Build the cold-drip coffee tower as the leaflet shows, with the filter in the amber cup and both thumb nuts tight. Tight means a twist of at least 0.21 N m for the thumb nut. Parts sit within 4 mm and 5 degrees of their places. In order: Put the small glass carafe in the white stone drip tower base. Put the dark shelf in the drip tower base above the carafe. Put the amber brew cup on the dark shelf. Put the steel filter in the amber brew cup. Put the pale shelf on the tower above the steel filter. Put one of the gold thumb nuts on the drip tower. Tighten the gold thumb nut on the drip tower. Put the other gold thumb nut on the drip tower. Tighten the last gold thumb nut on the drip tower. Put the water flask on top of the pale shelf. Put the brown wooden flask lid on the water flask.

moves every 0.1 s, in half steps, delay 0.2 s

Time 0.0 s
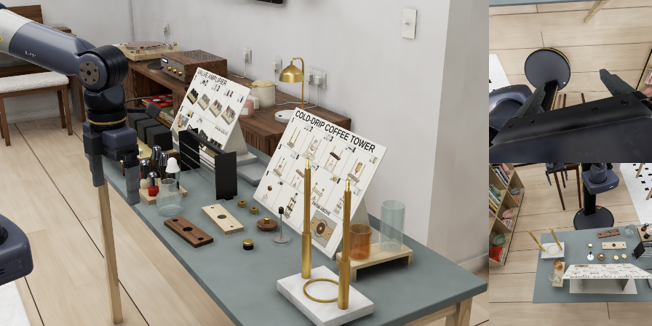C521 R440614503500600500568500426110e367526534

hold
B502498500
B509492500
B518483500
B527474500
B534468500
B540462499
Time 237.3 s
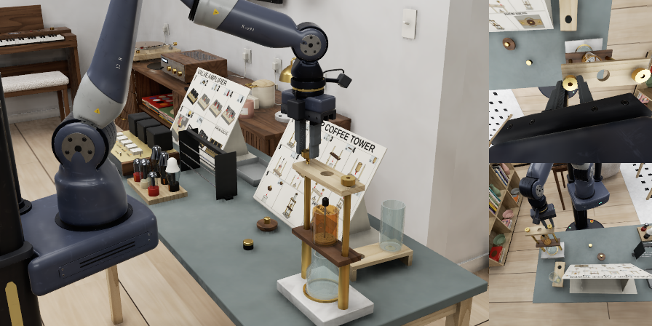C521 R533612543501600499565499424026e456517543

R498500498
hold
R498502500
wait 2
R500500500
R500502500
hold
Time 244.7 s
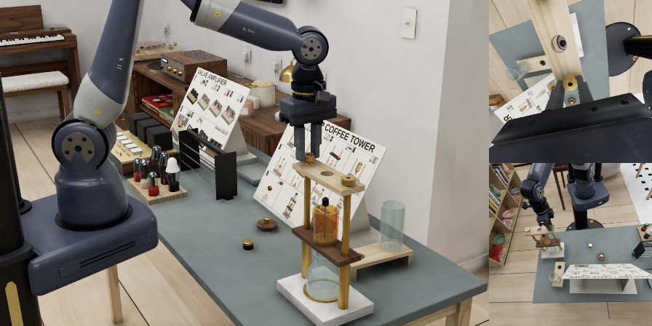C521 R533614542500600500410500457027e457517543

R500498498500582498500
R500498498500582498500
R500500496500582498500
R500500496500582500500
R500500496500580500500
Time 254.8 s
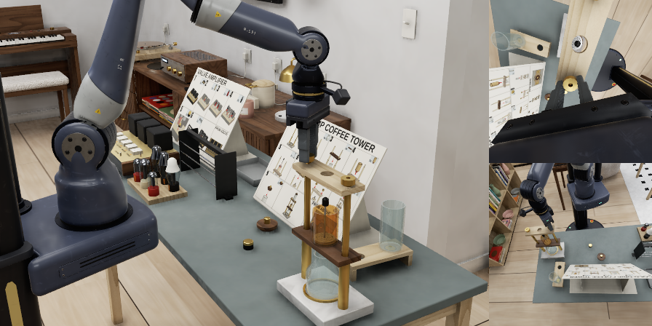C521 R533614542500600499442499419027e457517543

R498498500500582498500
R498498500500580498500
R498498500500580500500
R500498500502580500500
R500498500502580498500
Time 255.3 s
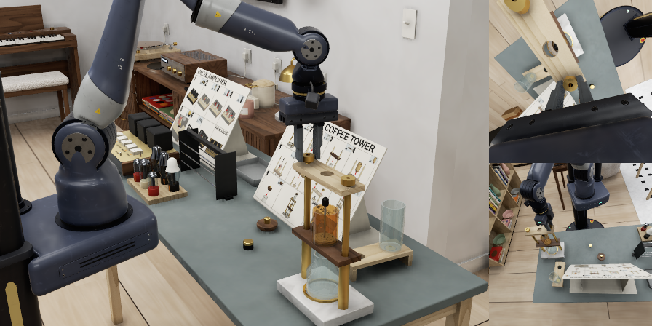C521 R533614542500600499402499481027e457517543

R500498500500580498500
R500498500500582500500
R500498500500580500500
R500498500500578498500
R500498500500572498500
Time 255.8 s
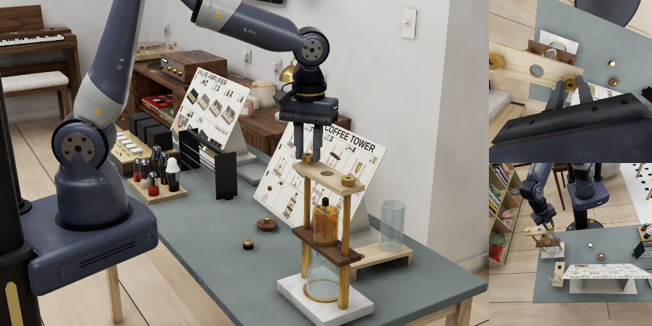C521 R532614542499600500415499553027e457518542

R500498500500544500500
hold
hold
R500500500500500500515
hold
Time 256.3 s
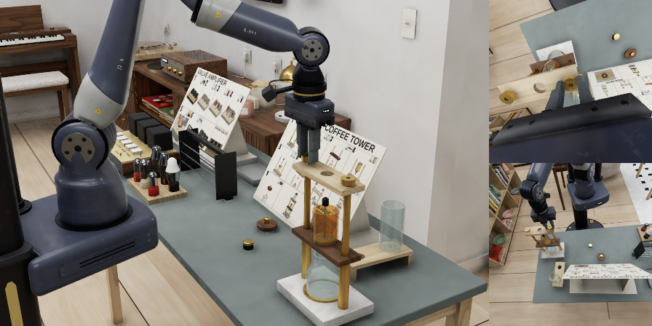C521 R532614542500600500450500587027e457518542

hold
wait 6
R498498500
hold
hold
hold
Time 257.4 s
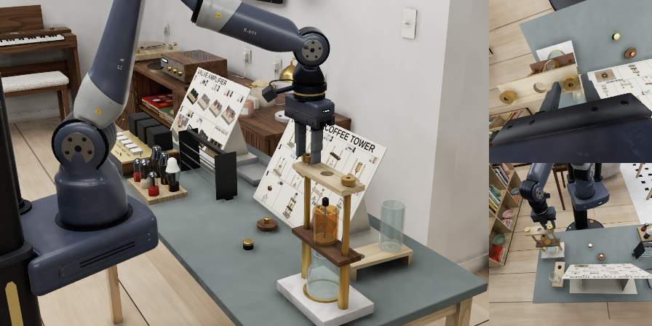C521 R532614542500600500450500587042e457518542

R498500498500484500500
R498500498500458500500
R500498500500442500500
R500498500500438500500
R498500500500438500500
R498500500500438500500
